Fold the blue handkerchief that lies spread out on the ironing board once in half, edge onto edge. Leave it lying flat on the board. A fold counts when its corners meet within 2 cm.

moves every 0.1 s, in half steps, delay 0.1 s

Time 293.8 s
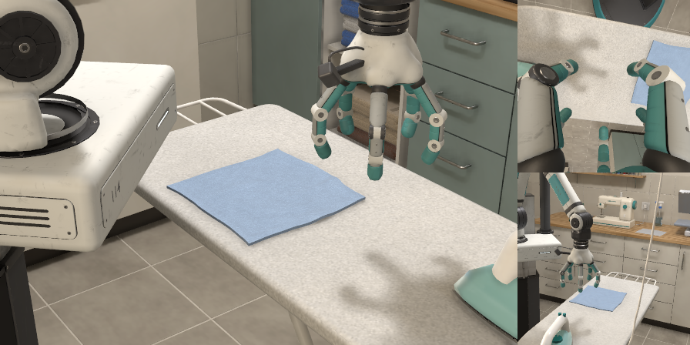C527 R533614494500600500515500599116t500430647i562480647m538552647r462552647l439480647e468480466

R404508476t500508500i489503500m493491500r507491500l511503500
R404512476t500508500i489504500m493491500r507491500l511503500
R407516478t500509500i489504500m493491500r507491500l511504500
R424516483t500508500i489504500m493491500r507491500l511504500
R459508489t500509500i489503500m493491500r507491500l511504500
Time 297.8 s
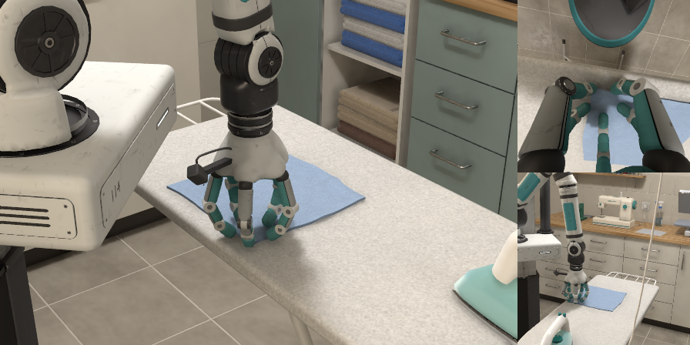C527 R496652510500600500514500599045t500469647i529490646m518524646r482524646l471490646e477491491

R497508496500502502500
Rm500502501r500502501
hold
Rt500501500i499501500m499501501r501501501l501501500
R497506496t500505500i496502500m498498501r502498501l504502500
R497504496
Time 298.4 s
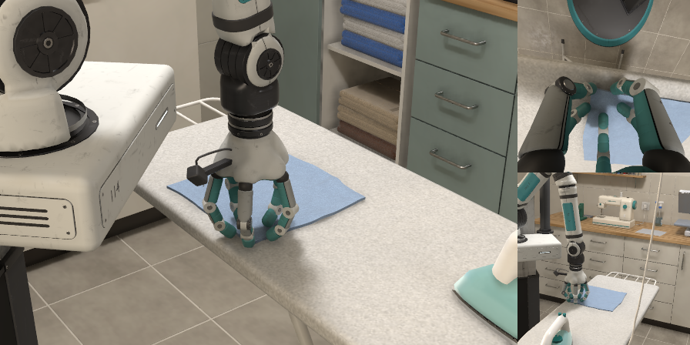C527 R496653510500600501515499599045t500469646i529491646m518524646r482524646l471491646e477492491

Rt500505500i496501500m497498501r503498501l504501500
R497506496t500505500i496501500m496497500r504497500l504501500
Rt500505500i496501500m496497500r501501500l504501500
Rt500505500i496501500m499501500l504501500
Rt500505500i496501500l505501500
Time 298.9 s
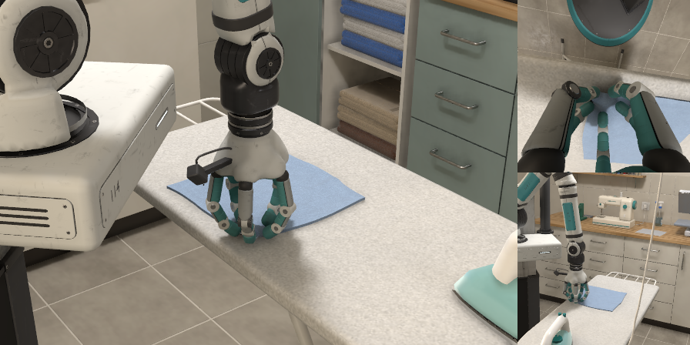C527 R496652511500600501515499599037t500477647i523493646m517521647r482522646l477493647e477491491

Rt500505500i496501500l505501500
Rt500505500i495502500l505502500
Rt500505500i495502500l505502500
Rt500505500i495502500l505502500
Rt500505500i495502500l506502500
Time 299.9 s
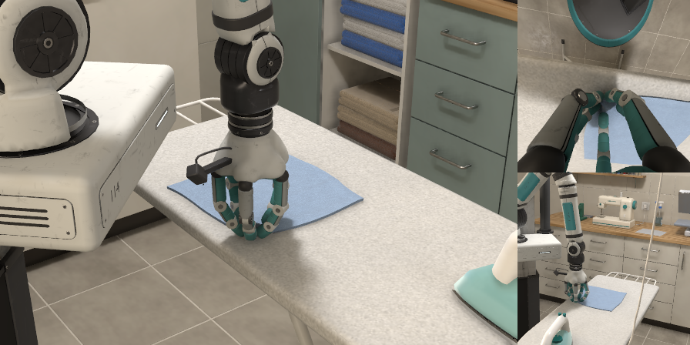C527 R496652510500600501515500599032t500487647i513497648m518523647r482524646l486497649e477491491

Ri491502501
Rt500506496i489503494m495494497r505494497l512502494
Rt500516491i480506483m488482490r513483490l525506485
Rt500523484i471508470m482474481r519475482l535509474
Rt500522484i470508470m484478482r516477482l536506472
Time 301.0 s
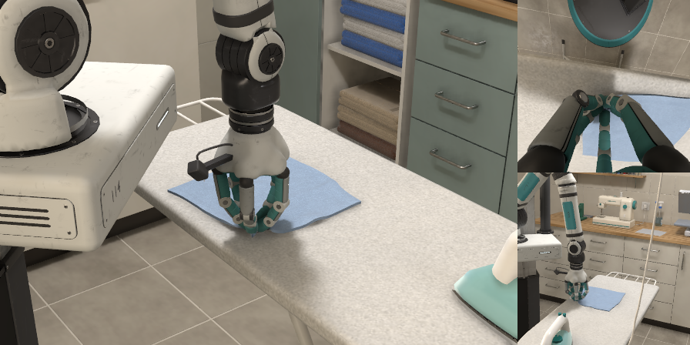C527 R496650511500600500515500599014t500492644i505501645m511515642r490516642l489501645e476490490

R520452511
R525458516
R532466519
R536474520
R538482522
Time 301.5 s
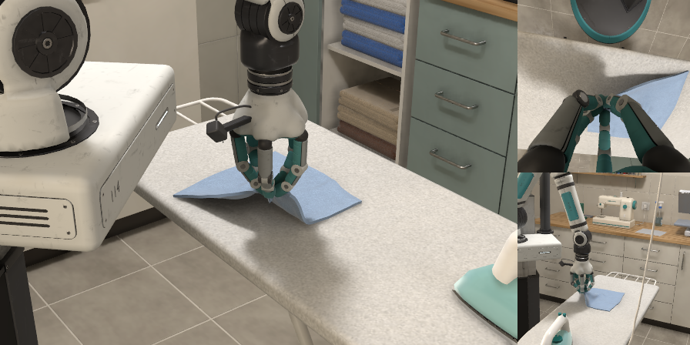C527 R503639515499600500515500599014t500492644i505501645m511515642r490516642l489501646e470485483

R539492524
R538500522
R536510520
R532520519
R527528518
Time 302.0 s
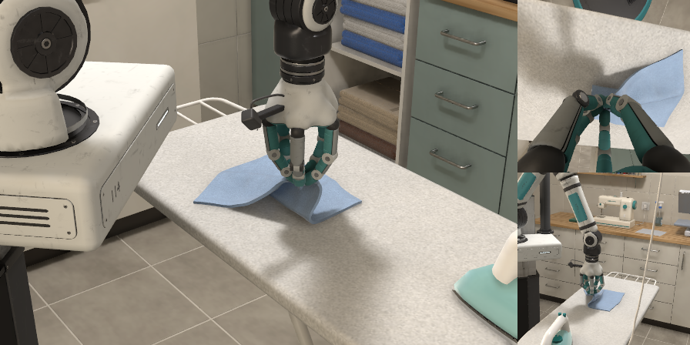C527 R514639521499600500515500599014t500492644i505501645m511515642r490516642l489501646e475488485

R523534514
R514542508
R507542503
R504526501
hold
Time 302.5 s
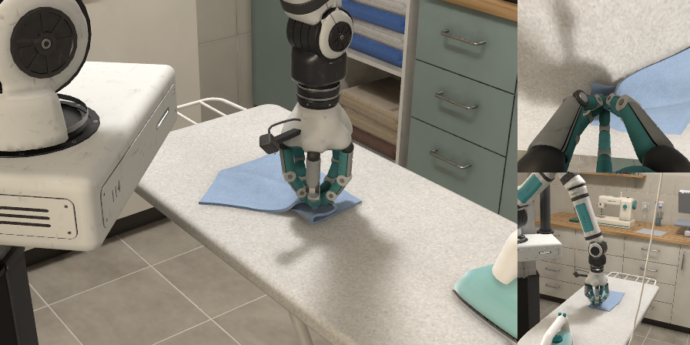C527 R519649525499600500515500599014t500492644i505501645m511515642r490516642l489501646e483496492

hold
hold
Ri471507474l534505474
Rt500510492i482503484m491487491r508486491l523502483
Rt500492499i505496497m500499500r499499500l500495496
R498496498t500482501i522491501m506509504r492508504l484490500
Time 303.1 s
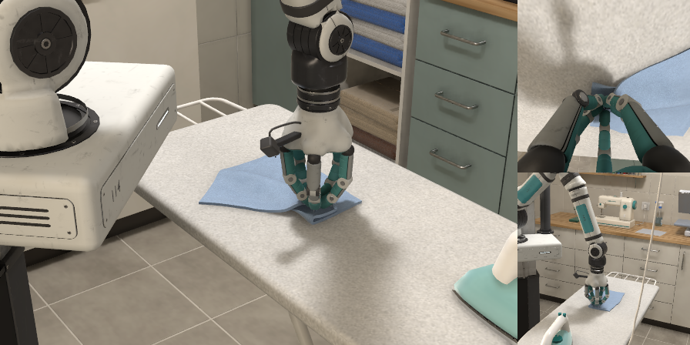C527 R519650525499600500515500599015t500491644i506500645m511515642r490516642l489500646e484497493

Rt500478503i525491503m508511505r491510505l481490501
R498498498t500482503i522492503m507511504r492510504l482493502
Rt500493501i509497501m503505501r497504501l492497501
Rm501501500
hold
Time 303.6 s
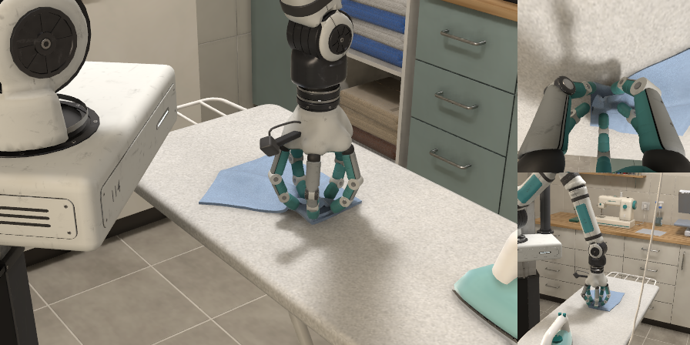C527 R519650525499600500515500599047t500468646i530490646m518525647r482525646l470490646e484496493

Rt500503499i497501499m497496499r502497499l503501499
R498496498t500506498i492503497m494492497r506492497l508503497
R498494498t500509496i488504495m492489494r508489494l513504495
R498492498t500507498i491503497m494492496r506492496l509503497
R498490498t500502500i497501500m498498500r502498500l502501500
R498488498t500499502i502499502m501502502r499502502l497499502
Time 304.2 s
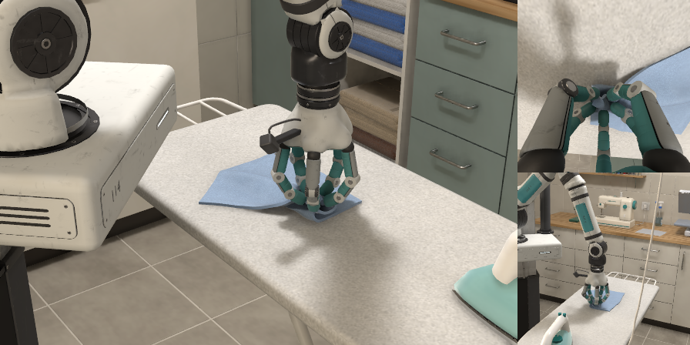C527 R519648525499600500515500599024t500477643i519494642m511515642r489515642l481494642e483496492

R498482498i503499502m502503502r498503502
R498474498500502500500t500499501i503499502m502502502r498502502l497499502
R490466502500514500500m502502502
R479462506500526500500i502499501r499501501
R461464511500532500500t500499501r499501501l499500501
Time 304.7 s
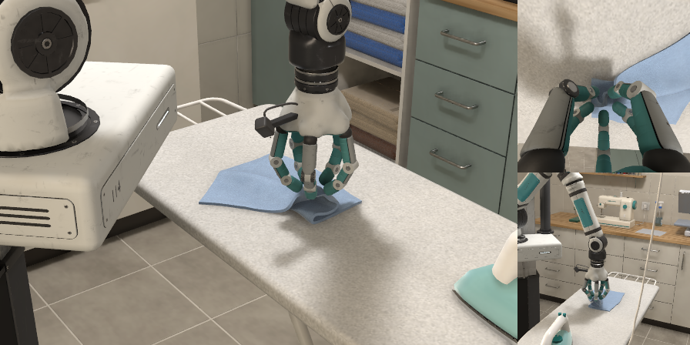C527 R518642525499600500522500598031t500475645i523493645m513518645r486519645l477492645e480492490

R446470516500532500500t500494501i506498501m504506501r496506501l495498501
R439480521500532500500m505507501r496506501l494498501
R437488521500532500500
R437494521500534500500
R437498521500534500500
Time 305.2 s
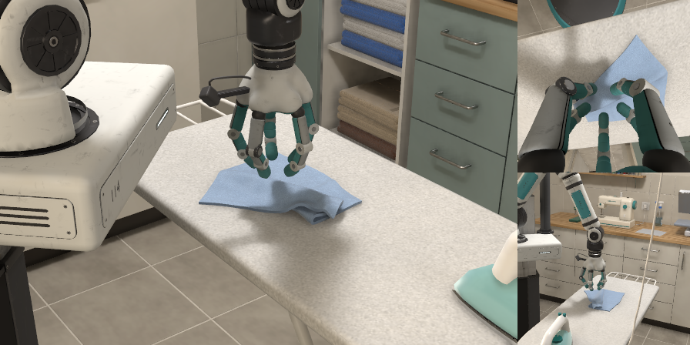C527 R502636530500600500551500586045t500470646i529491646m518525647r482524646l471490646e469487489

R437502521502532502500
R436508519502532502500
R442512516500532502500
R450514515500532502500
R465516510500534500500
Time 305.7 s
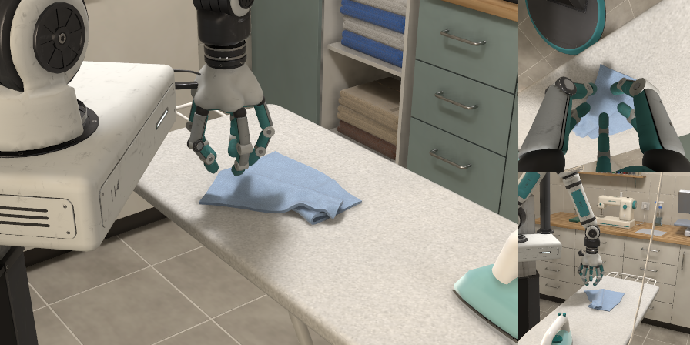C527 R486638536500600500575500566046t500469646i529491646m519525647r482525646l470490646e462486492

R481516505500530500500
R492510501502518502500
hold
hold
R500498498500500500500
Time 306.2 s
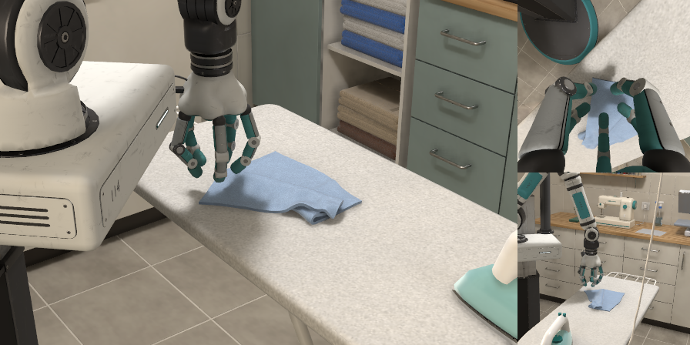C527 R482641538500600500586500551046t500469646i529491646m519525647r482525646l470490646e461488496

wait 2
R499512494
R501524492
R501532494
R501534496
R499532496
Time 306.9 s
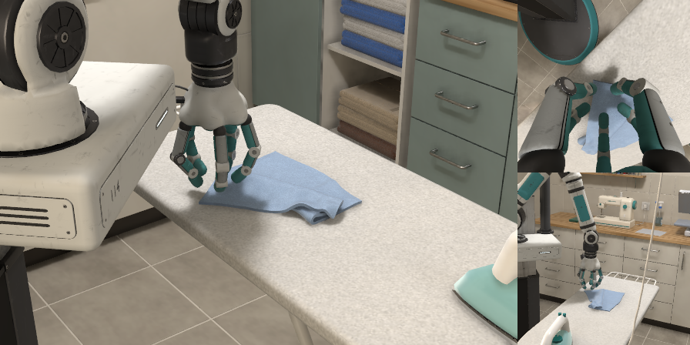C527 R482646537500600500586500551046t500469646i529491646m519525647r482525646l470490646e463490499

R499526496
R500518498
R500512498
hold
hold
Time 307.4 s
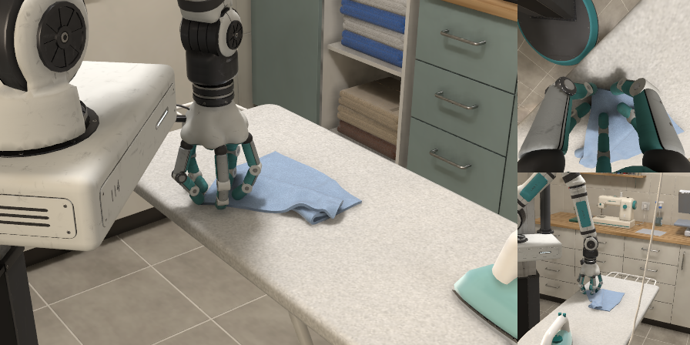C527 R482652537500600500586500551045t500469646i529491646m518525646r482524646l470490646e466494504

Rt500501500i499500500m499500500r500500501l501501500
Rt500504500i496501500m497497500r502498501l504502500
hold
Rt500504500i496502500r503497500l505501500
R497506496t500504500i496502500m497497500r502499500l505501500
Rt500504500i496502500m497497500r501500500l505501500
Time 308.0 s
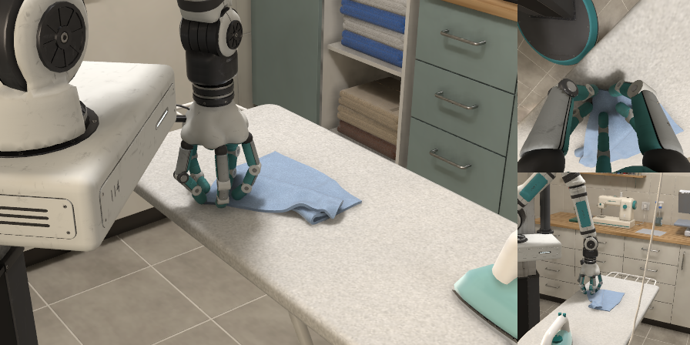C527 R483652537500600501586499551040t500473646i525492646m517523646r483523647l475492647e466494504

R497506496t500505500i496501500m497496500l505502500
Rt500505500i495501500m497496500l505502500
Rt500505500i495501500m497496500l505502500
Rt500505500i495501500m497495500r501500500l505502500
Rt500506500i495502500m500499500l506502500
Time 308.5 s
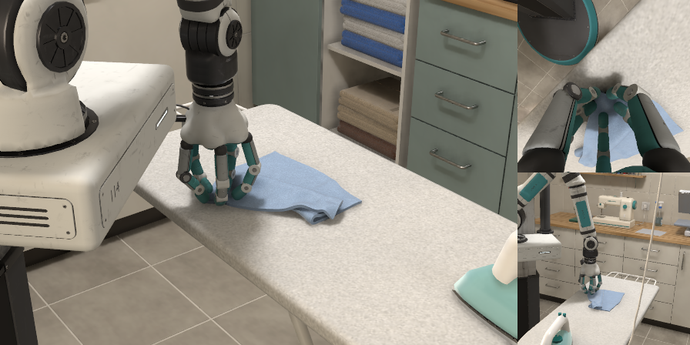C527 R482652537500600501586500551034t500479647i519494647m514520647r482523647l482494647e466494504

Rt500506500i495502500l506502500
Ri495502499l506502499
Rt500500499i494502499l507502499
Ri494502499l506501499
Rl506501500
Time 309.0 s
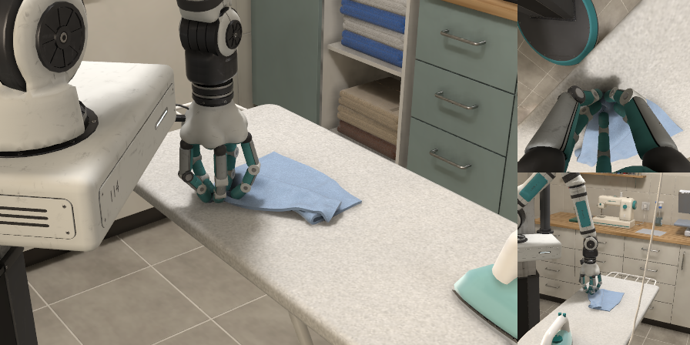C527 R482652537500600501586500551032t500482647i513496647m514521647r483524647l489497647e466494504

Ri494502499l507502502
Ri493502500l508502501
Ri491502501l504501499
Rt500505498i487503496m496494497r503495498l509502496
Rt500514493i477507482m488483489r512483491l524506485
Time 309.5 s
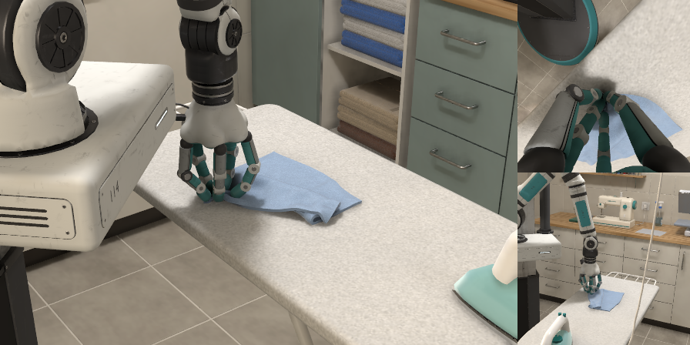C527 R482652537500600501586500551032t500482647i510497651m514520647r483523646l494499650e465494503

Rt500522487i468510469m482474480r518475482l537510472
Rt500520486i466510466m483476479r517477481l541510467
Rt500516489i469508471m486481484r512483487
Rr511484487
Rm486481483
hold
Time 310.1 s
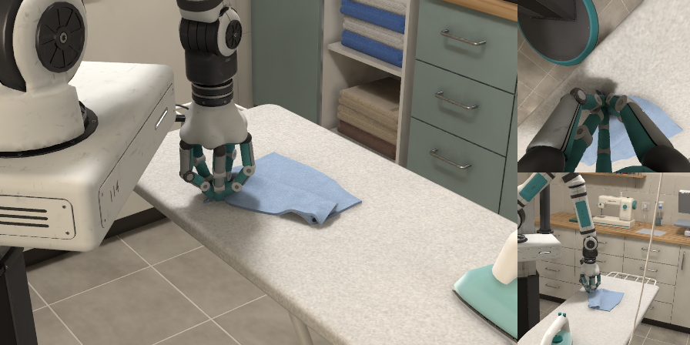C527 R482652536500600500586500551006t500492642i506500646m508510642r493511640l496502649e466494504

Ri469508472m486481483l539509468
R502506498t500506495i480505482m491488490r506491493l526505481
R502504498t500490502i504497496m502503500r497504502l501497494
R500502500t500479504i521491500m509514504r490513506l478490499
R500498500t500478505i524491502m511516506r489516507l472489499
R500494498t500484504i524491503m511516506l470489499
R499494496t500495501i511496501m508512503r496505501l486495499
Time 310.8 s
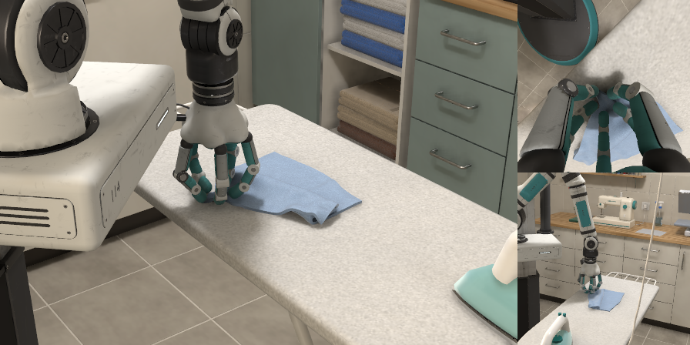C527 R482652537500600500586500551039t500471646i525492646m515521645r484523646l478493647e465494503

R500492498i502499500m506509502r499501500l496499500
R500488498i498501500l502501501
R500482498m502503501
R500478498m498496499
R498472498m496494499
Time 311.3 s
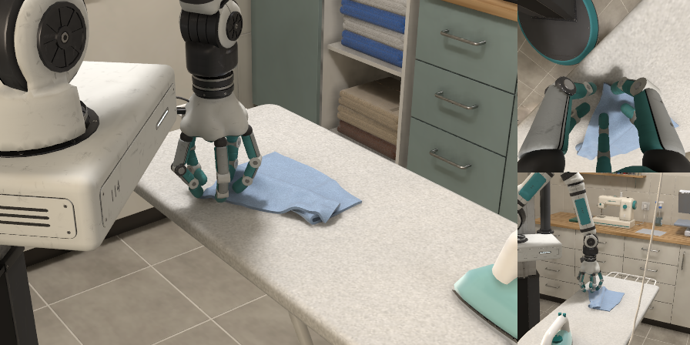C527 R482649537500600500586500551051t500468647i530490646m522531648r482525646l470490647e464492501

R500468498
R500470498
R500476498
R500486498
hold
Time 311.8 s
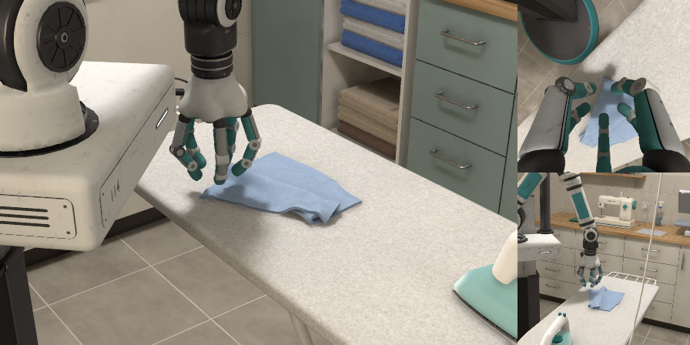C527 R482641536500600500586500551047t500468647i530490646m518525647r482525646l471490647e461488496

hold
hold
R501508508500504500500
R503520518500508500500
R503530518500512500500
R502536510500512500500
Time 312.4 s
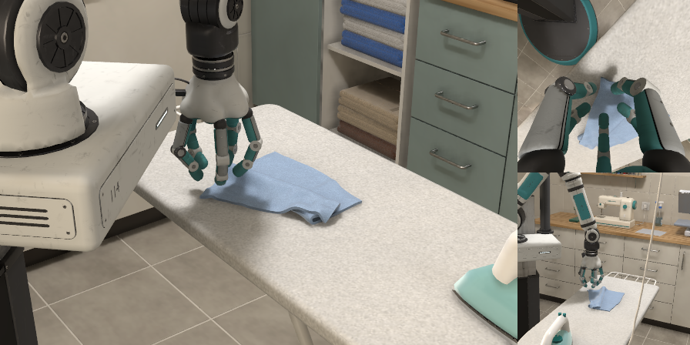C527 R483644539500600500587500549047t500468647i530490646m518525647r482525646l471490647e462489498

R501534504500512500500
R500528500502510500500
R500520498502506500500
R499514496500504500500
R500508498
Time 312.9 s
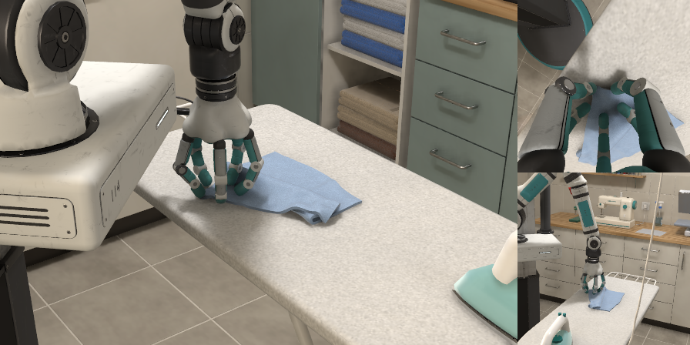C527 R483652540500600500592500540046t500469647i530490646m519525647r482525646l471490647e466495505

Rt500501500
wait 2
Rt500503500i497501500m498498500r501498501l503501500
Rt500505500i496501500m497497500r502497500l505502500
Ri496501500
R497506496t500500499i496501500m497497500r503496500l505502500
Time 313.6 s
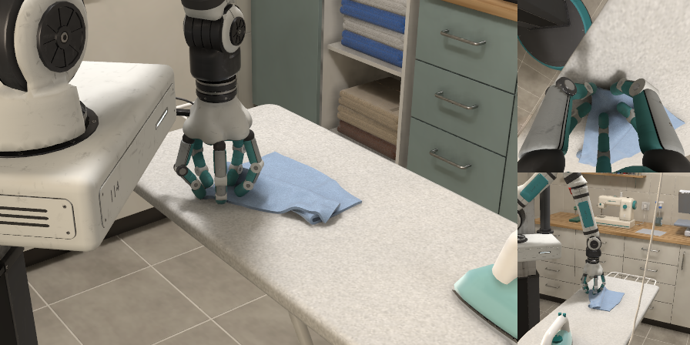C527 R483652540500600500592500539044t500470647i528491646m518524647r482524647l473491647e466495505

Ri496502500m496496500l505501500
Rt500499500i496502500r503496500l505501500
Ri496502500m498498500r501501500l505502500
Rt500499501i495501500m499500500l505502500
Rt500499500i495501500l505502500
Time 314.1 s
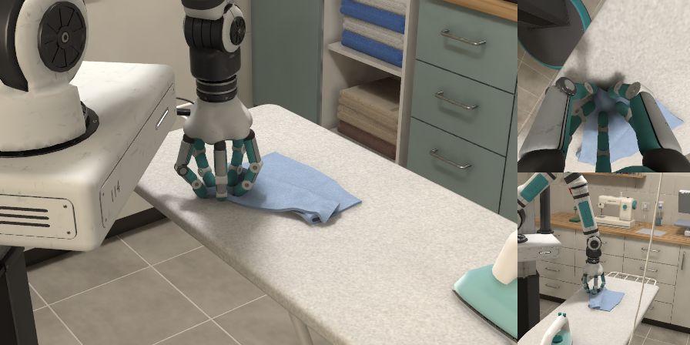C527 R484652541500600501592499539041t500470647i522493647m517521647r483522647l480493647e466495505

Ri495501500l506502500
Ri495502500l506502500
Ri495502500l506502499
Ri495502499l507502499
Ri494502499l506502499
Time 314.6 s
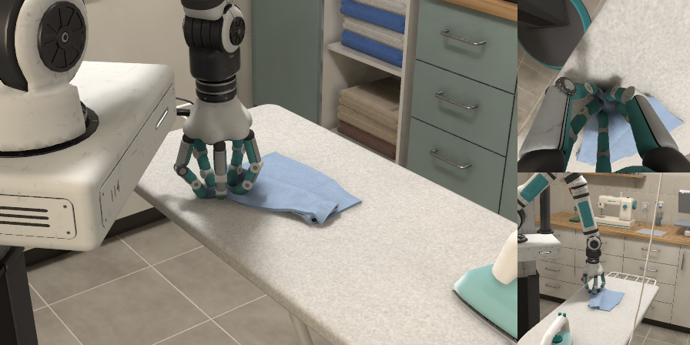C527 R483652541500600501592499539042t500470646i516495647m517522647r483522646l487496647e466495505

Ri494502499l506502499
Rl508502501
Ri494502499
Ri493502500l508502499
R498510498500500500500i491502501l502499498
